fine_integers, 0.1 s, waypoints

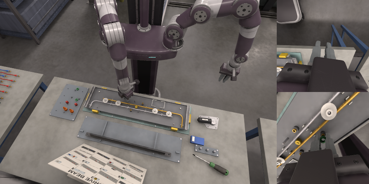R 325 -74 73, 0 0 -100, -64 -77 0, 17. L 165 534 162, 0 -1 -100, 27 96 -1, 16. Base. Camera 805 87 1015, -49 -8 -87, -12 99 -2
32457,-7429,7275,29480,-10728,-6,1701,16521,53364,16211,4319,31103,-97,1562,0,0,0

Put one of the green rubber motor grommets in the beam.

32666,-7529,6626,29480,-10727,-1,1678,16541,53336,16219,4318,31106,-82,1511,39,-52,9
